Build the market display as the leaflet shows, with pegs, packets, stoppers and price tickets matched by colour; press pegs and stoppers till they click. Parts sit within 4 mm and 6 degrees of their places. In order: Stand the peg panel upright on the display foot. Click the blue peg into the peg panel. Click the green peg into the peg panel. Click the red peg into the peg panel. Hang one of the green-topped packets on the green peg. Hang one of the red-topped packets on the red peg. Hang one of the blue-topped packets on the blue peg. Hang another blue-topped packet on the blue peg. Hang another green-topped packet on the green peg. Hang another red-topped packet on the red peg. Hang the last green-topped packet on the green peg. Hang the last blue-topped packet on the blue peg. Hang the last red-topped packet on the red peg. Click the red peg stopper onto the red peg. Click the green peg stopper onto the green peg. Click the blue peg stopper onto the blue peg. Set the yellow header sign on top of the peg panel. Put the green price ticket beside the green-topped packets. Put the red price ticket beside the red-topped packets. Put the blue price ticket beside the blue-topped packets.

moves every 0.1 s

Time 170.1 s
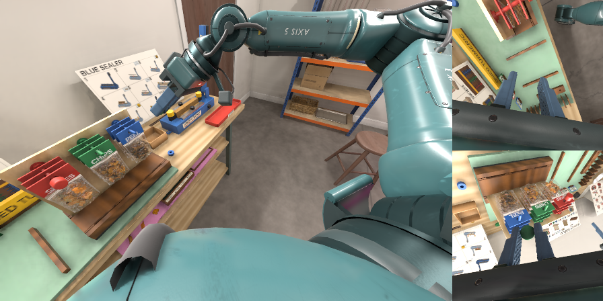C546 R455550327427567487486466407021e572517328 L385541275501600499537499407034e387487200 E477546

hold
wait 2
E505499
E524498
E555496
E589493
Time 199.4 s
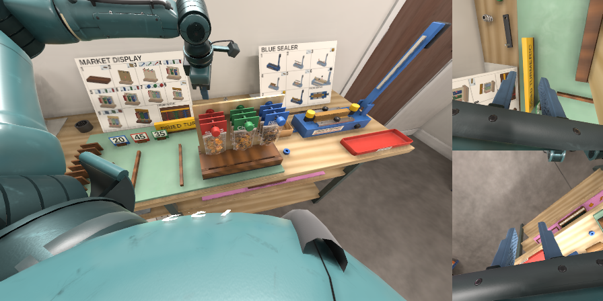C549 R608542270499600499403500525034e624520205 L479565371499591542497542409036e406515323 E525549

L464542524483490486500
L465542522483491486500
L466542519483491486500
L471537514485492488500
L479527509489495491500
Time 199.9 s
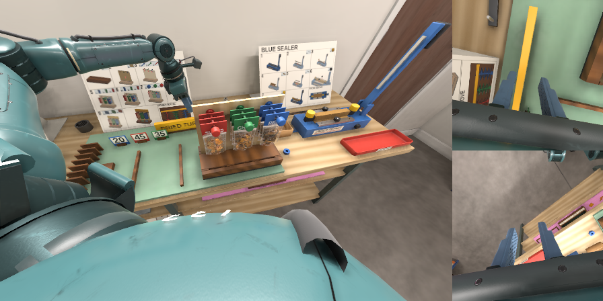C549 R608542270500600499403500525034e625520205 L458590383521597511523506403036e398529321 E525549

L488516505494497495500
L495507502498499498500
hold
hold
L500514500e502501502
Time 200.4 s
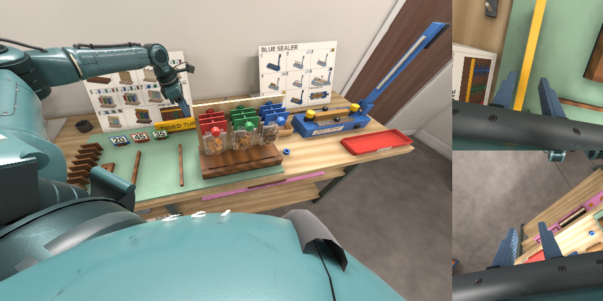C549 R608542270499600499403500525034e624520205 L455594385526596506525499403036e397532321 E525549

L499527501500499500500e503504503
L498530501e503506503
L499524500
L500515500
L500507500500500500464
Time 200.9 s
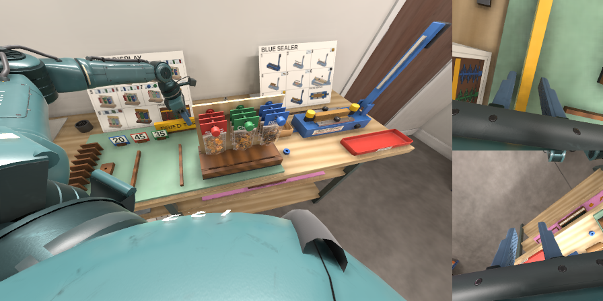C549 R608542270499600499403500525034e624520205 L455606385526596506526499403036e399534322 E525549

L500503500
hold
hold
hold
L511478495500502501500
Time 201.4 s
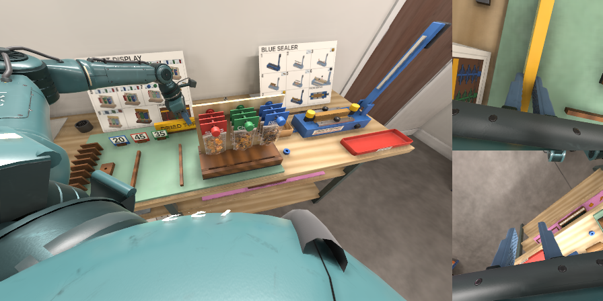C549 R608542270500600499403500525034e624520205 L454607385526596506526499403015e399534322 E525549

L523456489500503502500
L532447485501503502500
L535451482501503502500e509479503
L536454480500502501500e512478504
L538455477499501500500e513479504
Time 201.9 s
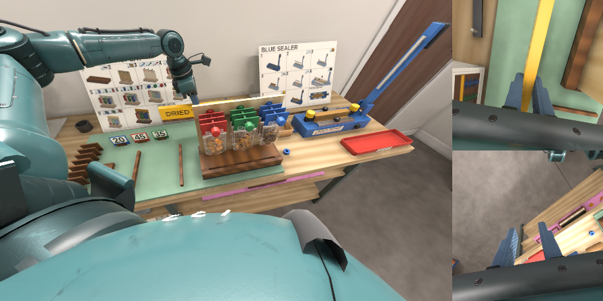C549 R608542270500600499403500525034e624520205 L469585378523597506522501402015e402525323 E525549

L539455476499501499500e516480505
L539456476499500498500e517479504
L539457476
L540458476499499498500
L539459475
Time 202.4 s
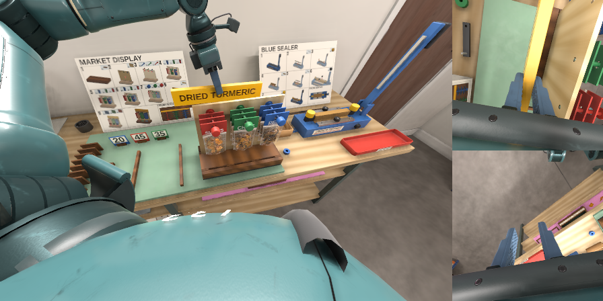C549 R608542270500600499403500525034e624520205 L492559364525597505522499402015e412514326 E525549

L536462476e525476501
L529471481
L520481487
L509491494
L503497498
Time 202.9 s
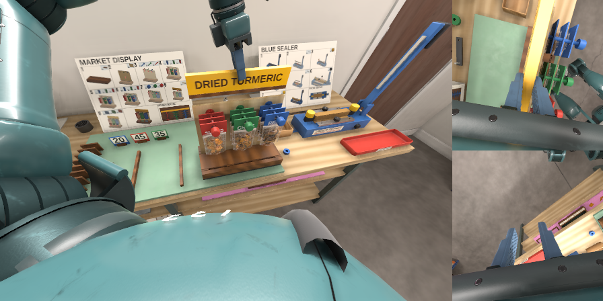C549 R608542270500600499403500525034e624520205 L505546355525597505522499402015e422505326 E525549

hold
L500500500
hold
L499500498
L500501496
L501501495
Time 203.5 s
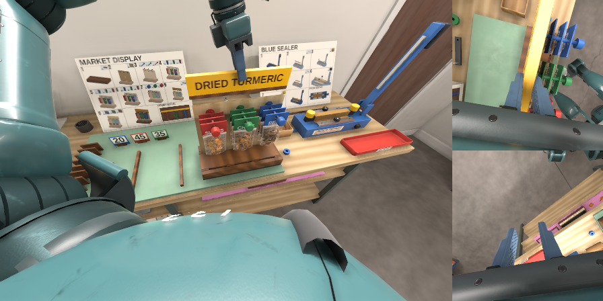C549 R608542270500600499403500525034e624520205 L505546354526597504522499402015e422505326 E525549

L501501494
L500501494
L500501495
L500502495
L501502495
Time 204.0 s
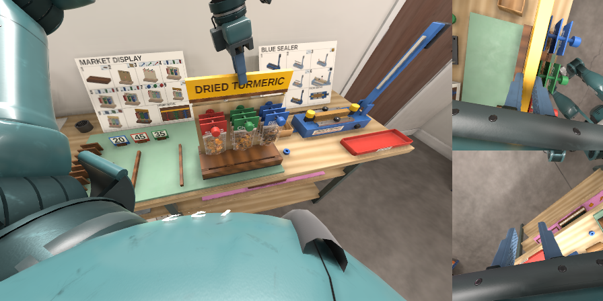C549 R608542270499600499403500525034e624520205 L505547351526597505522499402015e421505326 E525549

L501502495
L500503496
L500504498
L500505500
L500505500
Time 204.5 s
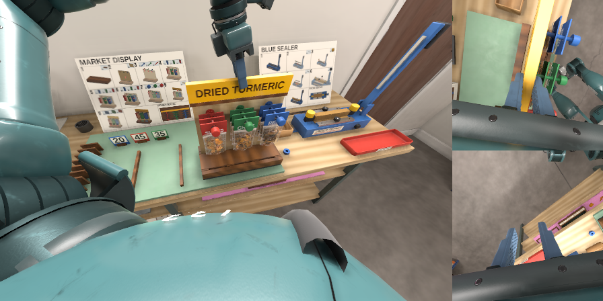C549 R608542270499600499403500525034e624520205 L506549349526597504522499402015e421506326 E525549

L500505500
L500506500
L500506500
L500505500
L500505500
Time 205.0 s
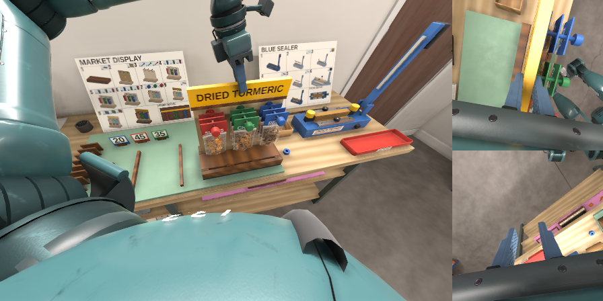C549 R608542270500600499403500525034e624520205 L506551350526596505522499402015e420507326 E525549

L500506500500500500500
L500508500
hold
L500500501
hold
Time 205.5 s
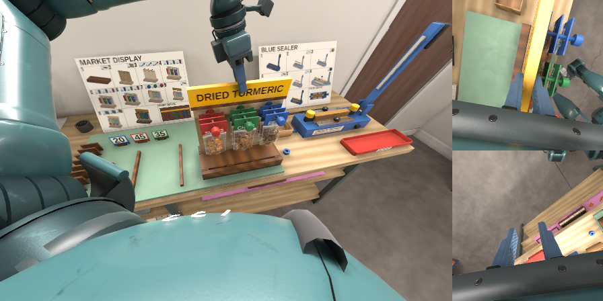C549 R608542270499600499403500525034e624520205 L506551350526596505522499402015e420507326 E525549

hold
hold
hold
hold
hold
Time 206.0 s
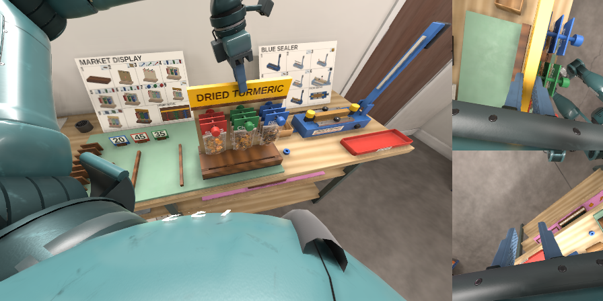C549 R608542270499600499403500525034e624520205 L506551350526596505522499403015e420508326 E525549

hold
hold
hold
L500500500501500500515
L500500500501500500513
hold
